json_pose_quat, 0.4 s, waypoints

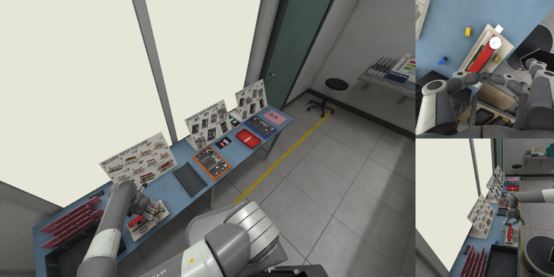R 356 398 153, 0 -2 -100, -56 -83 2, 19, tips 0 -22 157, 30 95 176, 0 20 159, -30 95 176. Base. Camera 15 135 1063, 62 -19 -76, -29 -96 0
{"arm": {"position": [0.356, 0.398, 0.153], "rotation": [0.009, 0.957, -0.291, 0.003], "gripper": 0.019, "thumb": [0.000, -0.022, 0.157], "index": [0.030, 0.095, 0.176], "middle": [0.000, 0.020, 0.159], "ring": [-0.030, 0.095, 0.176]}, "base": [0.000, 0.000, 0.000]}

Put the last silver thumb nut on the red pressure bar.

{"arm": {"position": [0.334, 0.477, 0.140], "rotation": [0.007, 0.968, -0.251, -0.001], "gripper": 0.004, "thumb": [0.000, -0.009, 0.150], "middle": [0.000, -0.003, 0.146], "ring": [-0.030, 0.094, 0.177]}, "base": [0.000, 0.000, 0.001]}
